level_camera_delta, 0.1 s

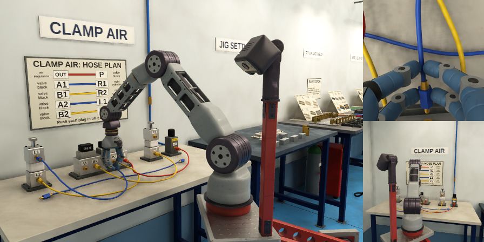R -325 422 1356, 1 100 -2, -78 0 -63, 2, tips 19 -10 148, 18 8 147, -18 15 146, -18 -11 146. Base. Camera 474, 0 15 99, 100 1 0

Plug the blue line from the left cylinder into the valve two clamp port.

R501500500500500501498t500537475i500452461m500455468r500544467 B500500500
